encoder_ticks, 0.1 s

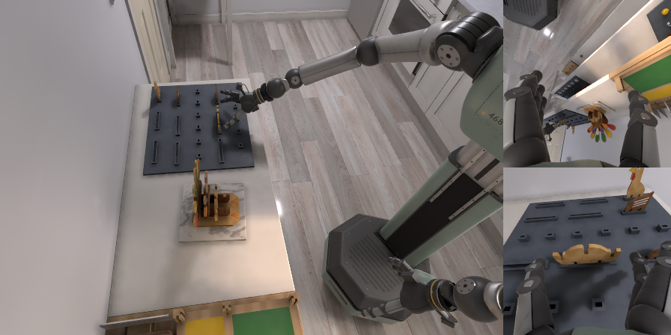R joints -23 52 13 73 -6 -6 150, 490 -751 69, 78 -37 -50, -43 -90 0, 126, tips 0 -76 145, 23 103 129, 0 74 147, -23 103 129. L joints 94 43 -110 112 -48 0 -9, 504 83 184, 10 -41 -91, 97 24 0, 126, tips 0 76 145, 23 -74 147, 0 -74 147, -23 -74 147. Torso joints 830. Base. Camera 909 57 954, -34 -48 -81, -85 53 4
1786,2640,2200,2877,1978,1983,3753,126,0,-76,145,23,103,129,0,74,147,-23,103,129,3116,2538,795,3322,1505,2047,1944,126,0,76,145,23,-74,147,0,-74,147,-23,-74,147,830,0,0,2048

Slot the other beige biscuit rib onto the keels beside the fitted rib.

1792,2640,2197,2873,1978,1984,3752,126,0,-76,145,23,103,130,0,74,147,-23,104,128,3116,2538,795,3322,1505,2047,1944,126,0,76,145,23,-74,147,0,-74,147,-23,-74,147,830,0,0,2048
